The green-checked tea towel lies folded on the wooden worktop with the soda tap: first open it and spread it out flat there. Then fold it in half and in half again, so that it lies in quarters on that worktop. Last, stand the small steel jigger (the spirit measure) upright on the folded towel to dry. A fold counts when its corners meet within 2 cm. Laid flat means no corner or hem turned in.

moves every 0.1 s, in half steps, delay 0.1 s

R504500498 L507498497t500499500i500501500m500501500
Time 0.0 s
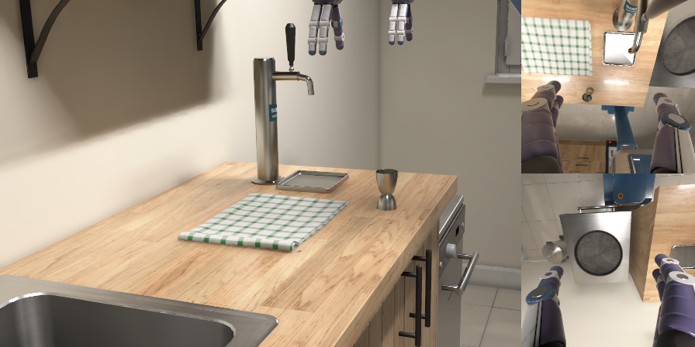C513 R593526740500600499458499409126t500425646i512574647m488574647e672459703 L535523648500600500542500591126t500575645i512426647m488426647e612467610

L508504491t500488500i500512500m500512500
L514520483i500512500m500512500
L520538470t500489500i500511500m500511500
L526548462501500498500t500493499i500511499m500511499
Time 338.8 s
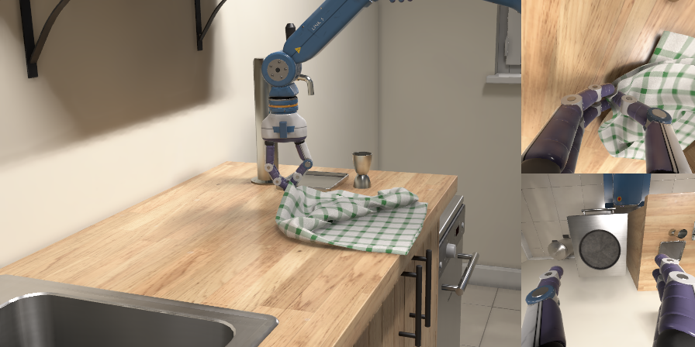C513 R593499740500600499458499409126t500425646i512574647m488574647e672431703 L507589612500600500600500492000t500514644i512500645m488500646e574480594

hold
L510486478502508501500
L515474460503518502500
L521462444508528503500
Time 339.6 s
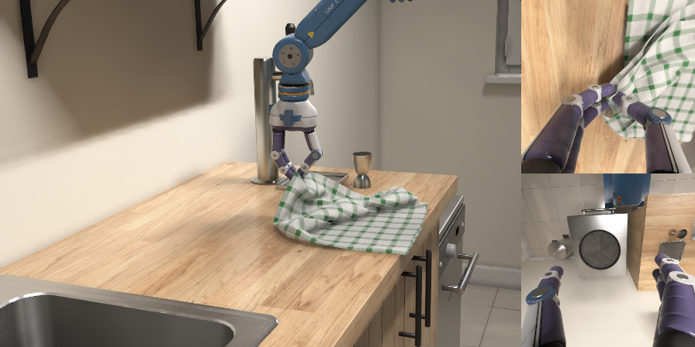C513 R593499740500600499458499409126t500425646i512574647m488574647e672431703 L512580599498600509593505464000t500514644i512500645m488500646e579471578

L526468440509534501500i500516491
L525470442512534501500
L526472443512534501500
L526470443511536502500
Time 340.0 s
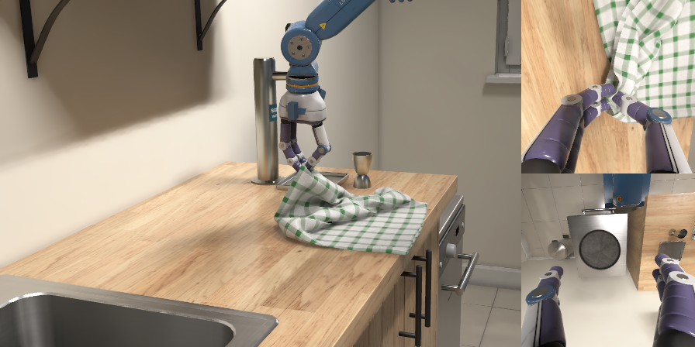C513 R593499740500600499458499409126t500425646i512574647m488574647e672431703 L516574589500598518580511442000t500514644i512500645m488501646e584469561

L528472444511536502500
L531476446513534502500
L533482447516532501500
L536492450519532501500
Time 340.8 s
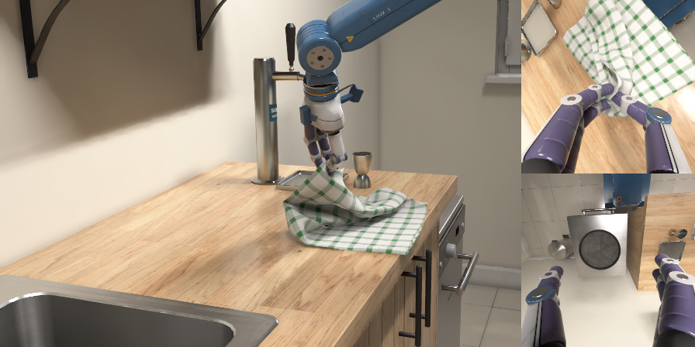C513 R593499740500600499458499409126t500425646i512574647m488574647e672431703 L526571572509590543544535417000t500514644i512500646m488501646e596480533

L544510460525526502500
L544510460527526503500
L544510460527526503500
L541508465522524503500
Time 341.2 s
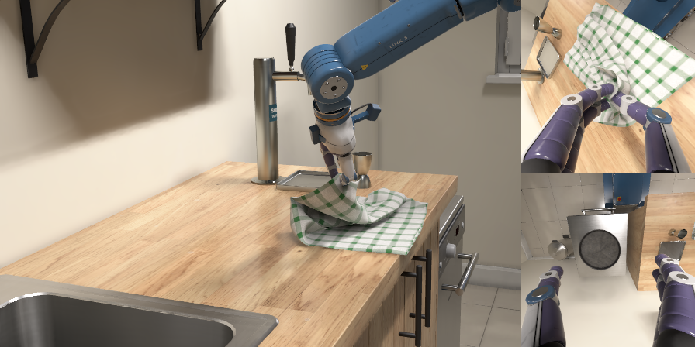C513 R593499740500600499458499409126t500425646i512574647m488574647e672431703 L531575565516580557526552419000t500514644i512500646m488501646e599489528

L533504472516518501500
L526498483510510499500
L520492492503504499500
hold
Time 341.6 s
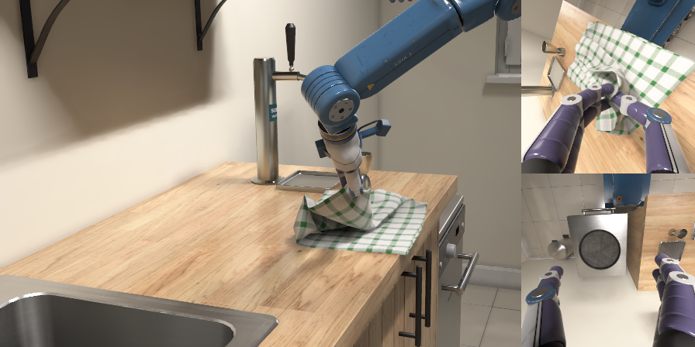C513 R593499740500600499458499409126t500425646i512574647m488574647e672431703 L535577561522574564516561423000t500514644i512500646m488501646e596492529

L516490494
hold
hold
hold
hold
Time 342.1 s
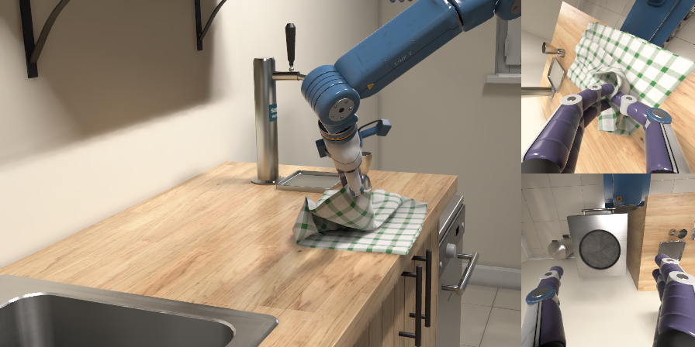C513 R593499740500600499458499409126t500425646i512574647m488574647e672431703 L535577561522574563516561423000t500514644i512500646m488501646e596492529

L523498487503502502500
L535504477509506504500
L543510469514508507500
L546514464518510510500
L547516462518512510500
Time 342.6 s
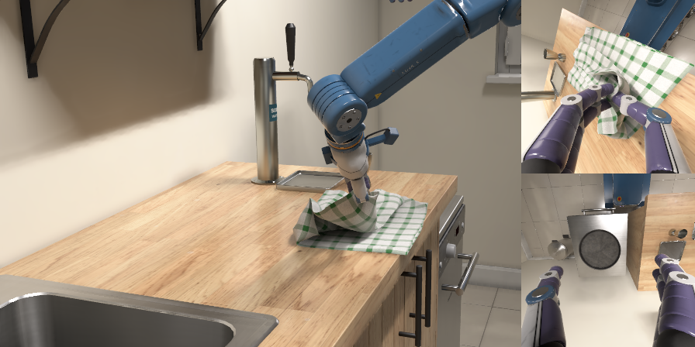C513 R593499740500600499458499409126t500425646i512574647m488574647e672431703 L538579558523571567511566426000t500514644i512500646m488501646e598495527

L548516465518512510500
L543514471515510510500
L542514473515510510500
L540514474515510510500
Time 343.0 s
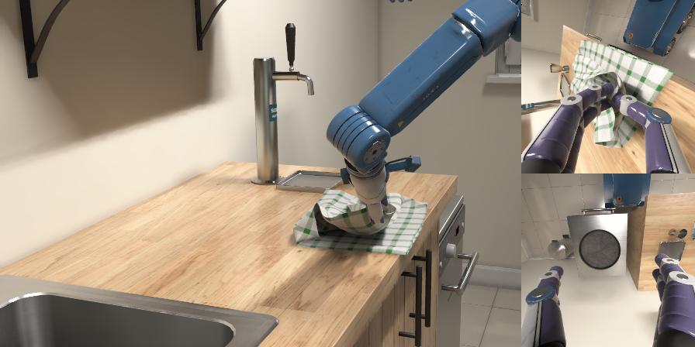C513 R593499740500600499458499409126t500425646i512574647m488574647e672431703 L545585552524563574500576435000t500514644i512500646m488500646e598501526

L537512477512508511500
L533514479512506511500
L533514479512506511500
L530512484510506509500
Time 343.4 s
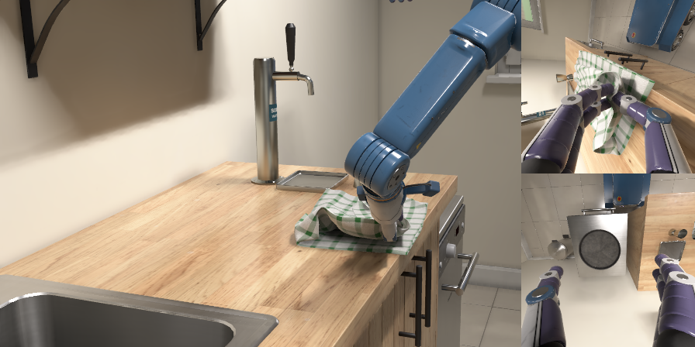C513 R593499740500600499458499409126t500425646i512574647m488574647e672431703 L550590547524557579490582444000t500514644i512500646m488500646e596505527

L525506488509504508500
L517500492504502505500
hold
hold
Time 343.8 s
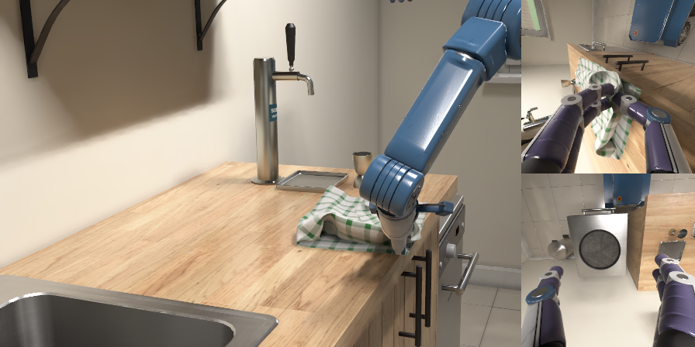C513 R593499740500600499458499409126t500425646i512574647m488574647e672431703 L554593544523553582484585450000t500514644i512500646m488500646e594509529

hold
hold
hold
L509490501
hold
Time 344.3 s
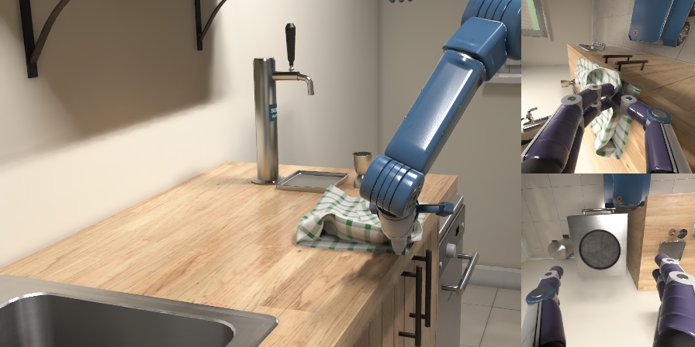C513 R593499740500600499458499409126t500425646i512574647m488574647e672431703 L554593544523553581484585449000t500514644i512500646m488500646e594509529

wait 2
Lt500484493i500513493m500513493
Lt500493497i500499498m500500498
L510490499500500500500t500504501i500484501m500484501
Lt500509502i500483501m500483501
